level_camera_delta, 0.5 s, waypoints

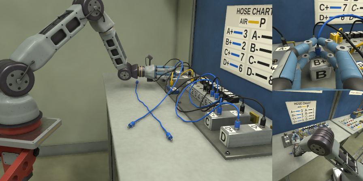R 193 315 1255, 100 2 -2, -2 -1 -100, 0, tips 19 -7 147, 18 7 147, -18 13 146, -18 -12 146. Base. Camera 402, 0 32 95, 100 0 0

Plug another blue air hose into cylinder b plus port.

R446476501500500500521t499488499i500511499m500506500r500493500 B500500500
